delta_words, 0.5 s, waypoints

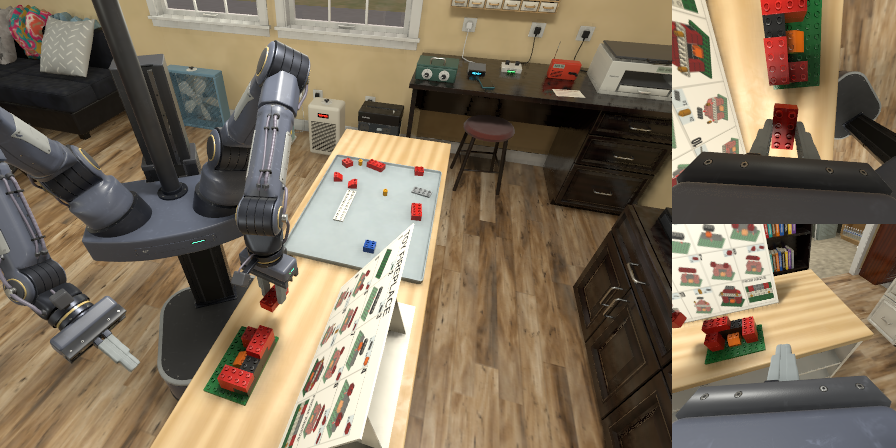R -371 637 340, 74 53 -41, -49 0 -87, 0. L -135 655 511, 0 100 0, -88 0 47, 31. Base. Camera 765, 0 66 75, 100 0 0

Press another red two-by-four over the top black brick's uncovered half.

R right 0 open 1 L left 33 up 3 near 112 ccw 8 close 30 B500500500
